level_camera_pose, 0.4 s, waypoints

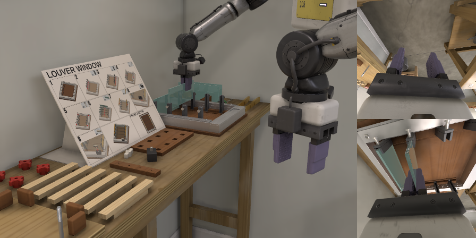R 31 334 1593, 0 100 0, 89 0 -46, 4. L 198 253 627, 0 100 -1, 66 -1 -75, 52. Base. Camera 453, 0 28 96, 100 0 0
R508583648500600500589500454004 L550563407500600499566499425052 B500500500

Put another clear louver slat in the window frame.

R508586648500600501588501453002
